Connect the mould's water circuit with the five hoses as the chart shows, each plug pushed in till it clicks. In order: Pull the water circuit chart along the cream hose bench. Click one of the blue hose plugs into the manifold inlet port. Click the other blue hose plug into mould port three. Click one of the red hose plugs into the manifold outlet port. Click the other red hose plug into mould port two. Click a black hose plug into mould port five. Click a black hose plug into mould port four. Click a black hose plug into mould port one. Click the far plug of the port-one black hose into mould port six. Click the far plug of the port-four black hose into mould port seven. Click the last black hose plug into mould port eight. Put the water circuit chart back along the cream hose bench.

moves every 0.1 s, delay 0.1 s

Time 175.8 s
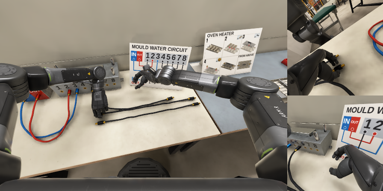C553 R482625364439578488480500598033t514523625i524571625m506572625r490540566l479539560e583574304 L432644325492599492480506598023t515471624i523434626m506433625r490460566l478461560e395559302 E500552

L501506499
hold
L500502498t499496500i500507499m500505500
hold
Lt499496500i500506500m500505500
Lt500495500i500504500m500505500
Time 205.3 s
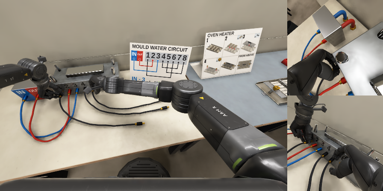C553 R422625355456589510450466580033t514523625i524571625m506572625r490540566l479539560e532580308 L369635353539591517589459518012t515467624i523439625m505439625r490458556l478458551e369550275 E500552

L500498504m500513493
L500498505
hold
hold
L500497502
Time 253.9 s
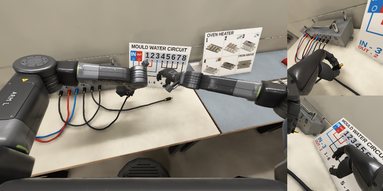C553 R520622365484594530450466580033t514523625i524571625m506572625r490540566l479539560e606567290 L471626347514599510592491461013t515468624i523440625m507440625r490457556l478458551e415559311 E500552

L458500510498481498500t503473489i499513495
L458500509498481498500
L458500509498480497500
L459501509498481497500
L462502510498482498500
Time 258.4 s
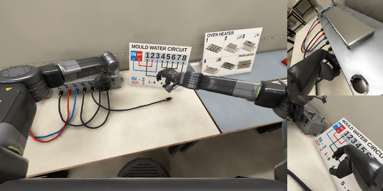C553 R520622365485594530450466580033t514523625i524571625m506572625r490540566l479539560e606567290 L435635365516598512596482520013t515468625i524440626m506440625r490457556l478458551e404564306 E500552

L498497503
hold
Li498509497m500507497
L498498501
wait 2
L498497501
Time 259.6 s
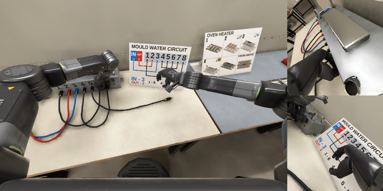C553 R520622365484594530450466580033t514523625i524571625m506572625r490540566l479539560e606567290 L435635368516598512596482520013t514469625i523440626m506441625r490457556l478458551e405564307 E500552

L497498503
hold
L498498501
L498499500
L498499499
hold
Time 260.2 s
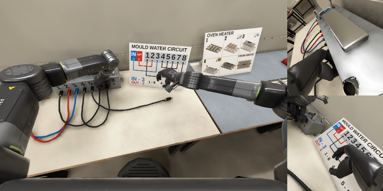C553 R520622365484594530450466580033t514523625i524571625m506572625r490540566l479539560e606567290 L435635368516598512596482520013t513469624i523440626m506441625r490457556l478458551e405564307 E500552

Lt504481494
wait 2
Lt502488497i499506498m500504498
Lt500498500i500501500m500501500
Lt500501500i500499500m500499500
Lt500501500i500498500m500498500
Lt500501500i500498500m500497500
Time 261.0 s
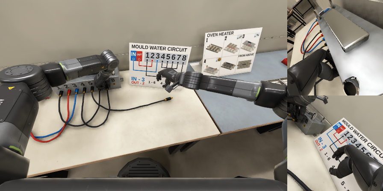C553 R520622365484594530450466580033t514523625i524571625m506572625r490540566l479539560e606567290 L435635368516598512596482520016t513471625i523440626m506441625r490457556l478458551e405564307 E500552

Lt500501499i500497500m500496500
Lm500496500
Lm500495501
L498499498500499500500t500503500i500496500m500492501r500501501l500500501
L499499496500497499500t501502500m500489501r500502504l500501504
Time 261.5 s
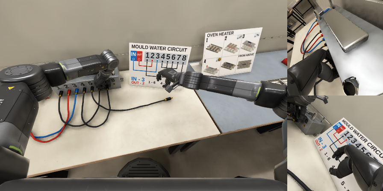C553 R520622365484594530450466580033t514523625i524571625m506572625r490540566l479539560e606567290 L435634368516598512596482520019t513472624i523436626m506440624r490457556l478458551e405564307 E500552

L500500492499493499500m501489501r500501503l500501503
L501501487498488498500m501489502r500502506l501502505
L501502484497484497500t501500500r500501504l500501503
L502501484498482497500m500493502r500500504l500500503
L503501485498484498500i500500499m500496501r500500503l500500502
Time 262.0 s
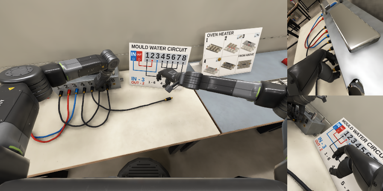C553 R520622365484594530450466580033t514523625i524571625m506572625r490540566l479539560e606567290 L436634364516598513592480534028t514474624i523433626m507430625r490460562l478460556e405565306 E500552

L503500489498490498500m499498501
L501499494499495499500m499500500r500500502l501500501
Lm500502500r500500501l501500501
Lm500505499r500500501
Lt500499500m500503499l500501501
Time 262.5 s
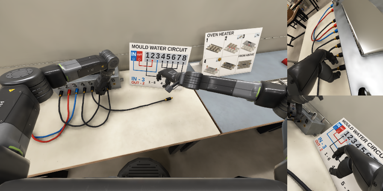C553 R520622365485594530450466580033t514523625i524571625m506572625r490540566l479539560e606567290 L437635360516598513585479549029t515474624i523433625m506427626r490459565l479460558e405566306 E500552

Lt500496500i500504500m500506499
Lm500505500
Lt500496500m500505500
Lt500496500i500504500m500505500
Li500504500m500505500
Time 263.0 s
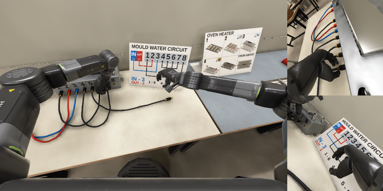C553 R520622365485594530450466580033t514523625i524571625m506572625r490540566l479539560e606567290 L437635360516598513585479549020t515471624i523436625m506435625r490460566l479461560e405566306 E500552

Lt500496500i500504500m500505500
Lt500501500i500504500m500505500
Li500504500m500505500
Li500504500m500505500
Li500504500m500505500
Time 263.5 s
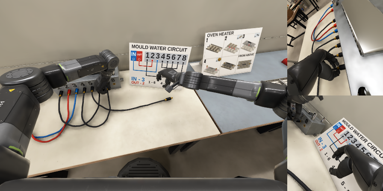C553 R520622365484594530450466580033t514523625i524571625m506572625r490540566l479539560e606567290 L437635360516598513585479549012t515469624i523442625m506442625r490460566l479461560e405566306 E500552

Li500504500m500506500
Li500505500m500506499
Li500505500m500507499
Li500505500m500502499
Lt501486497i499506498m499508496r500500499
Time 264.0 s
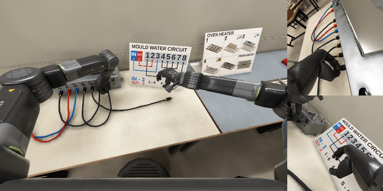C553 R520622365485594530450466580033t514523625i524571625m506572625r490540566l479539560e606567290 L437635360516598513585479549008t515471625i524448626m507447627r490460566l479461560e405566306 E500552

Lt503469489i496513494m498515491r500500497l501499498
Lt506457478i494519489m497522486
Lt506456477i494520489m497523486r500500497l501500497
L500500501r500500497l500500498
L499500503t506457477l500500498
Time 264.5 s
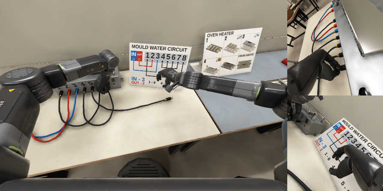C553 R520622365485594530450466580033t514523625i524571625m506572625r490540566l479539560e606567290 L437635360516598513585479549003t515468624i523450625m507449626r490460563l479460557e405566306 E500552

L498499505t506458478r500500497l500500498
L497499508t505462482i494519491m497520488l501499498
L496499510t504467486i495516493m498518490r500500497l500499498
L495498512t503472490i496514494m498516492r500499498l500499498
L495499513t502477492i496511495m498514493
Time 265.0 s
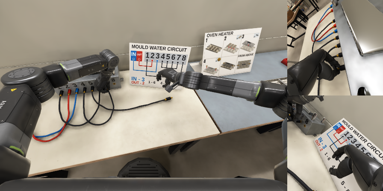C553 R520622366484594530450466580033t514523625i524571625m506572625r490540566l479539560e606567292 L436635362516598512585480549003t515468624i525451625m507449627r490460559l479460554e406566308 E500552

L496500511t502480494i496508497m499512494r499499501l500500501
L497502509t501485497i498505498m499509496r499500502
L497504509t500487497i498505498m498508496r500500503l500501502
L498504509
L500504510r500500502l501501502
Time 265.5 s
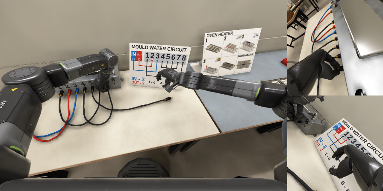C553 R520622366484594530450466580033t514523625i524571625m506572625r490540566l479539560e606567292 L435635363516598512585480549003t514468626i524452625m507448628r490459560l478460554e406566308 E500552

L501503510
L501502510
L500501510t502486496i498507497m498510495
L499500509t502485496m498511495
Lt502483495i498508497
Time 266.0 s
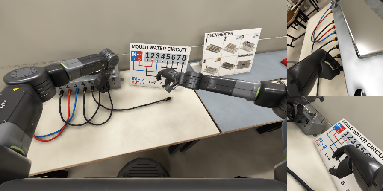C553 R520622366484594530450466580033t514523625i524571625m506572625r490540566l479539560e606567292 L436635363516598512585480549003t514468625i524451625m507448628r490459562l479461556e407566309 E500552

L499502508t503482495m499512494
L500502505t503482494i497509496m499513493
L501501500t503481494r500500499l500499499
L502501499t502487496i498506497m498510495
Lt501488497i498506498m497509496r500501500l500499500
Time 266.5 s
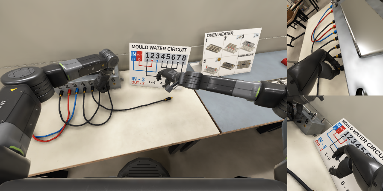C553 R520622365485594530450466580033t514523625i524571625m506572625r490540566l479539560e606567291 L436634362516598513585479549003t515467625i524451625m509448628r490459562l479460556e406566307 E500552

Lt501490497i499503499m497506496r500500501l500500501
Lt501495498i500496500m498499497r500500502l500500502
Lt501499499i500494499m499493497r500501503
Lt501500499i500490500m499492498r500501503l500500502
Li501489499m499493499r500500502
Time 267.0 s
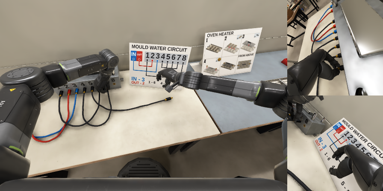C553 R520622365485594530450466580033t514523625i524571625m506572625r490540566l479539560e606567291 L436635362516598513585479549006t514467624i524447626m507443625r490460564l478460557e406566307 E500552

Li500489499r500500502
Lt501500500i500496500m500499500l500501501
Lt501502500i499498500m500499500
Lt501508500i500496501m500494501
Lt501508500m500494500l501500501
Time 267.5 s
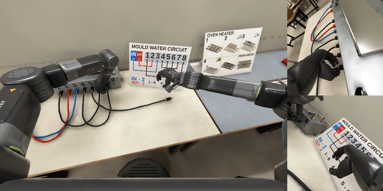C553 R520622365485594530450466580033t514523625i524571625m506572625r490540566l479539560e606567290 L436635361516598513585479549017t515469624i524437625m506438625r490460566l478461559e406566306 E500552

Lt500505500
Lt499501500m500499500
L500496499
L500493500
L499484501
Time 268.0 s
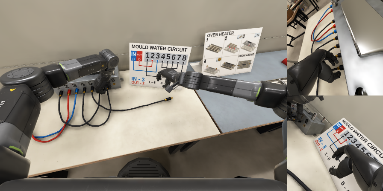C553 R520622365485594530450466580033t514523625i524571625m506572625r490540566l479539560e606567290 L436634361516598513585479549027t515475624i524433626m506432625r490460566l479461560e406566306 E500552

L499477502
L499479501e499485502
hold
hold
hold
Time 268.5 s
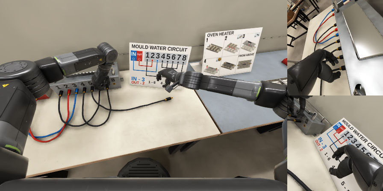C553 R520622365484594530450466580033t514523625i524571625m506572625r490540566l479539560e606567290 L436627362516598513585479549027t515475624i524433626m506433625r490460566l479461560e405560307 E500552

hold
R502491500 L501495497t500501500i500499500m500499500
R506482500 L503490494500501500500i500498500m500498500e498491500
R512467501 L510487491501505500500e499485501
R517456502 L516487490501509501500t500501500e503483503
R520445503 L525491492501513502500e510487505
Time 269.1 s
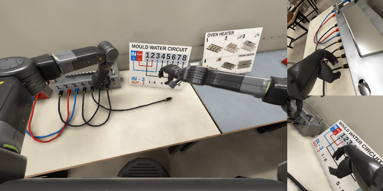C553 R523613365485594530450466580033t514523625i524571625m506572625r490540566l479539560e608562289 L439624360517598513587479545030t515475624i524431626m506431625r490460566l479461560e404558307 E500552

R521445502 L531497494501516503500
R521442503 L536500496502519503500
R521444503 L536501496502519503500
R520445503 L535501495502519503500
R518448503 L535500495502519503500
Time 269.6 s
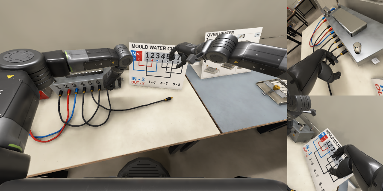C553 R534585367484594530450466580033t514523625i524571625m506572625r490540566l479539560e614545283 L455623358515598511597483517030t515476624i524431626m506431625r490460566l479461560e411554310 E500552

R513459501 L534500495502519502500
R509471501 L535501495502519502500
R504485500 L535501495502520502500
R500493500 L535501495502520503500
L535500495502519503500
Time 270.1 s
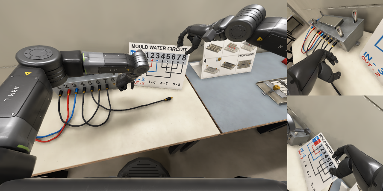C553 R540570369484594530450466580033t514523625i524571625m506572625r490540566l479539560e615539279 L473624356514599509598488483030t515476624i524431626m506431625r490460566l479461560e422553313 E500552

L535500495502519503500
L535500495502519502500
L534501495502519502500
L535501495503519502500
L535501495503519503500e524505500
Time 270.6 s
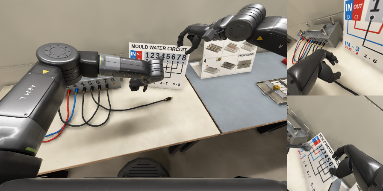C553 R539570369484594530450466580033t514523625i524571625m506572625r490540566l479539560e615539280 L491625354512599508587494451030t515476624i524431626m506431625r490460566l479461560e434552314 E500552

L535500495502519503500e522504499
L535500496502519502500e522509499
L535500496502519502500e518515498
L534501495502519502500e516522497
L534502495502519503500e516525495
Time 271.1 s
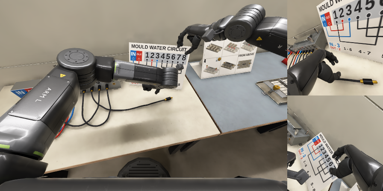C553 R539570369484594530450466580033t514523625i524571625m506572625r490540566l479539560e615539280 L509625352509599507566500425030t515476624i524431626m506431625r490460566l479461560e445556314 E500552

L533505496503519503500e516526494
L532509495502519502500e516525494
L527510496502517502500e511525493
L521508496502513501500e509520494
L513505497502509501500e506514495
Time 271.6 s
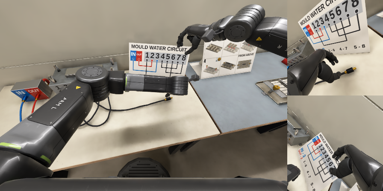C553 R539570369484594530450466580033t514523625i524571625m506572625r490540566l479539560e615539280 L525629350507599508539505408030t515476624i524431626m506431625r490460566l479461560e453568311 E500552

L506502498
hold
L500500499500500499500
L499499499
R499499499
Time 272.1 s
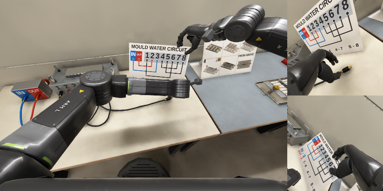C553 R539570369484594530450466580033t514523625i524571625m506572625r490540566l479539560e615539280 L528631350507599509533506406030t515476624i524431626m506431625r490460566l479461560e454572310 E500552

hold
hold
L499499499
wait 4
L498499499
hold
hold
hold
L502507500t500499500i500501500m500501500
L506517501t500497500i500502500m500503500
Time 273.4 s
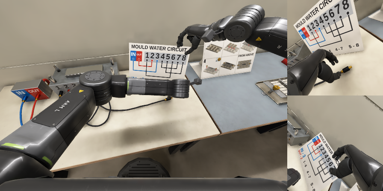C553 R539570369484594530450466580033t514523625i524571625m506572625r490540566l479539560e615539280 L528631350507599509533506406030t515476624i524431626m506431625r490460566l479461560e454572310 E500552

L508524502t501494499i499504499m500503499r500500499l500500499
L508524503t500499500i500502500m500502500l500501500e514517491
L505520502e510519491
L502515499e507516493
L499510499e503511495
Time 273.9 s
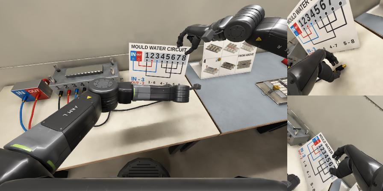C553 R539570369484594530450466580033t514523625i524571625m506572625r490540566l479539560e615539280 L531642351507599508533506406024t515473624i524434625m506433625r490460566l479461560e459579307 E500552

L498509499r500499500l500499500
L498506499
hold
Lt500499501i500504500m500503500
Lt500497501i500506500m500505500
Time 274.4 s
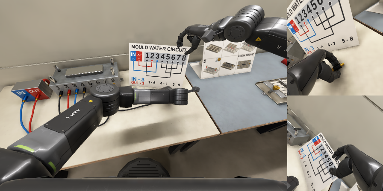C553 R539570369484594530450466580033t514523625i524571625m506572625r490540566l479539560e615539280 L532645352507599509533506406025t515473624i524434626m506434625r490459566l479461560e460582306 E500552

Lt500496501i500506500m500505500
Lt500494500i500505500m500505500
Lt501493500m500504500
L498503500t501490497i499505498m500504498l500500499
Lt503475491i498511496m500510495r500500498l500500498
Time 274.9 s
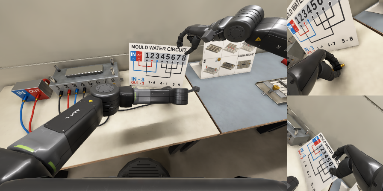C553 R539570369484594530450466580033t514523625i524571625m506572625r490540566l479539560e615539280 L532645352508599508533505406017t514471625i524440626m506439626r490459566l479461560e459582306 E500552

Lt504468486i497514494m499513493r500500497l501500497
Lt504472489i497512495m499511494
L498501500t503472489i497514495m499512494r500500497l501499497
L498500500i498515494m500513494r500500497
L498496500t503472489i498516494m500514494l500500498
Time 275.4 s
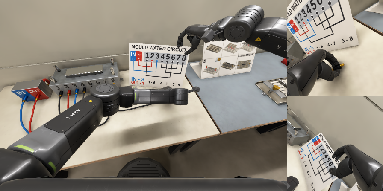C553 R539570369484594530450466580033t514523625i524571625m506572625r490540566l479539560e615539280 L532645351508599508533505406013t515468624i523441625m506440625r490460563l479460556e460582306 E500552

L498492500t503473489i497515494m499513494r500500497l500500498
L498486499t503474490i497514495l500500498
L498481498t502482494i498510497m499509496r500499497l500499498
L497477498t502484495i499509497l500499498
L496476498m500508496r500499498
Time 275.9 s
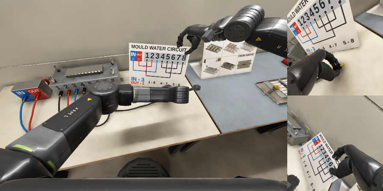C553 R539570369484594530450466580033t514523625i524571625m506572625r490540566l479539560e615539280 L531641351507599509533506406013t514468624i524441626m506440625r490459558l479460553e458580306 E500552

L497483498500500501500t502485496l500499498
Lm499508497r499499499
hold
L499499499t502483495i498508497r499498499
hold
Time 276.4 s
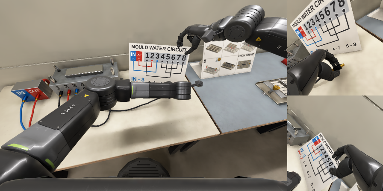C553 R539570369484594530450466580033t514523625i524571625m506572625r490540566l479539560e615539280 L531635351506599509533506406014t515469625i524441626m506440626r490458556l478458551e457577308 E500552

Lt502484495
Le503486504
Le505477506
Lt502483495m500508496e507471506
Le506478503
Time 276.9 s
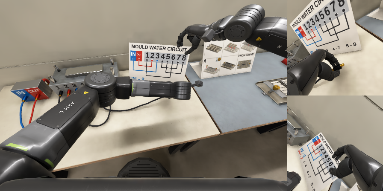C553 R539570369484594530450466580033t514523625i524571625m506572625r490540566l479539560e615539280 L531635351506599509533506406014t515469625i524441625m506440626r490457556l478458550e458572309 E500552

Lt502480493i498510496m499510495
Lt502481494m499509496
Lt502483495i499509497m499508496
Lt502482494
Lm500509496
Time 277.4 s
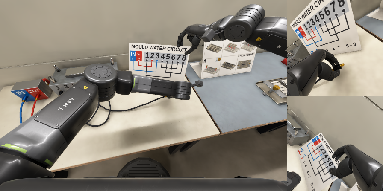C553 R539570369484594530450466580033t514523625i524571625m506572625r490540566l479539560e615539280 L531635351506599509533506406014t515469624i524441625m506440625r490457556l478458550e459566310 E500552

hold
R503499499499501502500 L496496499500498499500
R508498500497501504500 L492492499500495499500e496501501
R515501501493502506500 L483485501499490498500e489506502
R519504501490504509500 L475481502499486498500e484508502
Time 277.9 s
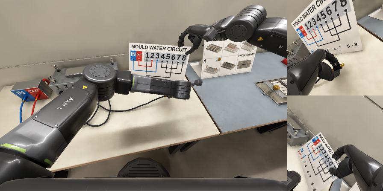C553 R541570369482594528452467581033t514523625i524571625m506572625r490540566l479539560e615539279 L529633351507599509536506407014t515469624i525441625m507440625r490457556l478458550e458566310 E500552

R512515501488505511500 L468481502499483497500e479505503
R499526499488505512500 L466485502498482497500t502480493i497511496m499510495
R484540496488504511500 L462491503498481497500t502477492i497512496m499512494
R475547494488504511500e494514511 L459495504498481497500e478496504
R471551493489504510500e492514513 L458499503498482498500t502476491i498513495e478491504
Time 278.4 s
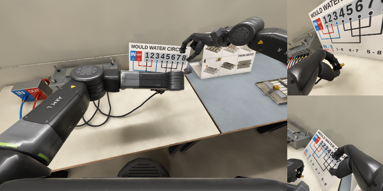C553 R543581369466593512464476590033t514523625i524571625m506572625r490540566l479539560e616544279 L514626353510599509561501421013t515469624i524441625m507440625r490457556l478458550e447568312 E500552

R471551493489504510500e491517513 L458499503498482498500t502477492
R471551493489504511500e488521516 L459499502498482497500
R471552494489504511500 L459499502498481497500e475500500
R472551494489505510500 L458500502498481497500t502477492i497511496e474499499
R473547494490505510500 L458498502498481497500e475493499
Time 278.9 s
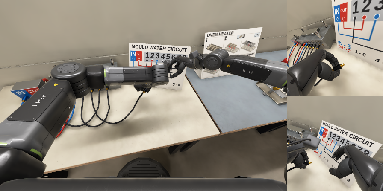C553 R528607365450586496473489596033t514523625i524571625m506572625r490540566l479539560e611553286 L494626354512599509583495445013t515469624i524441625m507440625r490457556l478458550e434566313 E500552

R477539494491504508500 L458499502498481497500t502478493m499510495e475487499
R483528495494502506500 L459498503498482498500e477482499
R491515497497501504500 L459499503498482497500e477486498
R496506498 L458499502498482497500e475490496
R499500498 L458500501498482497500t502479493e475491495
